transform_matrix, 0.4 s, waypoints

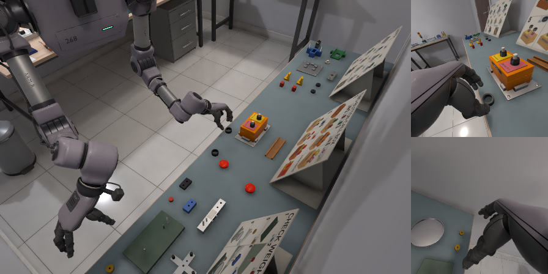R 562 -289 1039, 11 -1 -99, 5 -100 2, 96, tips 15 -12 123, 26 105 124, 5 106 125, -16 106 122, -40 102 103. L 324 384 848, 33 18 -93, 27 -96 -9, 43, tips 15 -18 124, 23 -75 125, 5 -76 125, -11 -40 66, -27 -38 60. Base. Camera 988 -228 1720, -55 41 -73, 62 79 -2
right matrix: 0.993 0.045 0.111 0.562 0.047 -0.999 -0.012 -0.289 0.111 0.017 -0.994 1.039; gripper: 0.096; thumb: 0.015 -0.012 0.123; index: 0.026 0.105 0.124; middle: 0.005 0.106 0.125; ring: -0.016 0.106 0.122; little: -0.040 0.102 0.103
left matrix: 0.905 0.274 0.326 0.324 0.223 -0.957 0.185 0.384 0.363 -0.094 -0.927 0.848; gripper: 0.043; thumb: 0.015 -0.018 0.124; index: 0.023 -0.075 0.125; middle: 0.005 -0.076 0.125; ring: -0.011 -0.040 0.066; little: -0.027 -0.038 0.060
base: 0.000 0.000 0.000

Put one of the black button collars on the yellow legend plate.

right matrix: 0.993 0.045 0.112 0.562 0.047 -0.999 -0.012 -0.289 0.111 0.017 -0.994 1.039
left matrix: 0.965 0.261 0.018 0.337 0.260 -0.965 0.015 0.393 0.022 -0.009 -1.000 0.834; ring: -0.011 -0.040 0.067; little: -0.027 -0.037 0.060
